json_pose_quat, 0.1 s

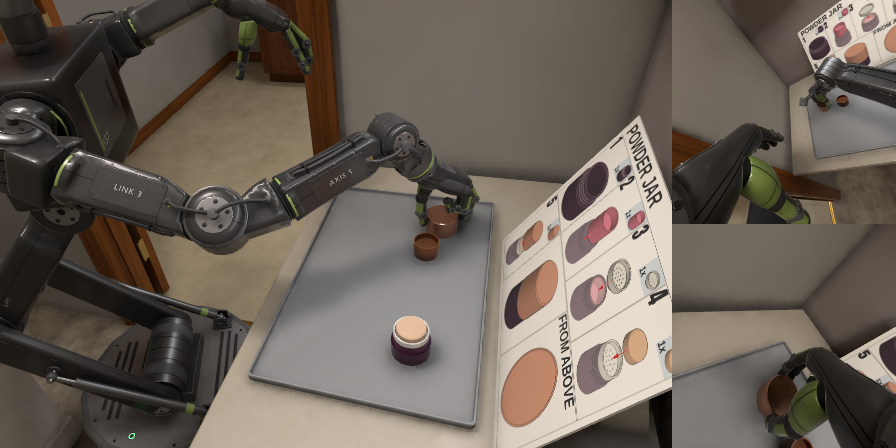R 705 -187 35, 0 0 -100, 98 18 0, 54, tips 15 9 125, 24 78 126, 6 80 125, -10 40 66, -21 39 59. L 425 -32 281, 0 0 -100, -100 0 0, 96, tips 15 12 123, 21 -106 124, 4 -106 125, -13 -107 122, -28 -104 102. Camera 485 -900 624, 2 77 -63, 99 -9 -7
{"right": {"position": [0.705, -0.187, 0.035], "rotation": [0.000, -0.640, -0.769, 0.000], "gripper": 0.054, "thumb": [0.015, 0.009, 0.125], "index": [0.024, 0.078, 0.126], "middle": [0.006, 0.080, 0.125], "ring": [-0.010, 0.040, 0.066], "little": [-0.021, 0.039, 0.059]}, "left": {"position": [0.425, -0.032, 0.281], "rotation": [0.000, 0.707, -0.707, -0.001], "gripper": 0.096, "thumb": [0.015, 0.012, 0.123], "index": [0.021, -0.106, 0.124], "middle": [0.004, -0.106, 0.125], "ring": [-0.013, -0.107, 0.122], "little": [-0.028, -0.104, 0.102]}}

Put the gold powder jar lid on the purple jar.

{"right": {"position": [0.705, -0.187, 0.037], "gripper": 0.036, "thumb": [0.017, 0.038, 0.120], "index": [0.023, 0.068, 0.124], "middle": [0.006, 0.067, 0.122], "ring": [-0.010, 0.040, 0.063], "little": [-0.021, 0.039, 0.056]}, "left": {"position": [0.425, -0.032, 0.282]}}
